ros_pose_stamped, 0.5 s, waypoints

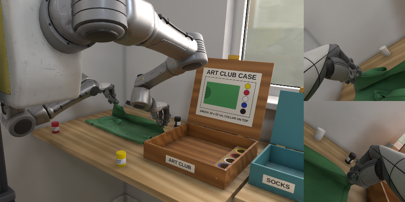R 693 66 61, 35 1 -94, 94 0 35, 0, tips 17 43 135, 26 55 136, 7 54 137, -11 51 132. L 658 377 116, 46 5 -89, -88 -9 -46, 0, tips 19 -54 133, 28 -58 137, 5 -44 130, -11 -51 131. Base. Camera -254 -667 471, 74 62 -25, 65 -76 2
right_pose: {position: {x: 0.6933, y: 0.0663, z: 0.0605}, orientation: {x: 0.695, y: 0.696, z: 0.129, w: 0.125}}
right_gripper: {position: 0.0000}
right_thumb: {thumb_x: 0.0172, thumb_y: 0.0428, thumb_z: 0.1353}
right_index: {index_x: 0.0256, index_y: 0.0547, index_z: 0.1359}
right_middle: {middle_x: 0.0070, middle_y: 0.0539, middle_z: 0.1365}
right_ring: {ring_x: -0.0112, ring_y: 0.0509, ring_z: 0.1317}
left_pose: {position: {x: 0.6578, y: 0.3771, z: 0.1158}, orientation: {x: -0.721, y: 0.651, z: -0.160, w: 0.177}}
left_gripper: {position: 0.0000}
left_thumb: {thumb_x: 0.0192, thumb_y: -0.0542, thumb_z: 0.1333}
left_index: {index_x: 0.0276, index_y: -0.0575, index_z: 0.1367}
left_middle: {middle_x: 0.0050, middle_y: -0.0438, middle_z: 0.1302}
left_ring: {ring_x: -0.0113, ring_y: -0.0512, ring_z: 0.1314}
base: {forward: 0.0000, left: 0.0000, turn_left: 0.000}

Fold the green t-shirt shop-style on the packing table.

right_pose: {position: {x: 0.6785, y: 0.0658, z: 0.0492}, orientation: {x: 0.690, y: 0.692, z: 0.151, w: 0.152}}
right_thumb: {thumb_x: 0.0227, thumb_y: 0.0842, thumb_z: 0.1126}
right_index: {index_x: 0.0194, index_y: 0.0326, index_z: 0.1247}
right_middle: {middle_x: 0.0050, middle_y: 0.0392, middle_z: 0.1284}
right_ring: {ring_x: -0.0111, ring_y: 0.0511, ring_z: 0.1318}
left_pose: {position: {x: 0.6180, y: 0.3775, z: 0.0788}, orientation: {x: -0.736, y: 0.614, z: -0.183, w: 0.221}}
left_thumb: {thumb_x: 0.0232, thumb_y: -0.0882, thumb_z: 0.1133}
left_index: {index_x: 0.0185, index_y: -0.0307, index_z: 0.1239}
left_middle: {middle_x: 0.0056, middle_y: -0.0436, middle_z: 0.1290}
left_ring: {ring_x: -0.0113, ring_y: -0.0522, ring_z: 0.1315}
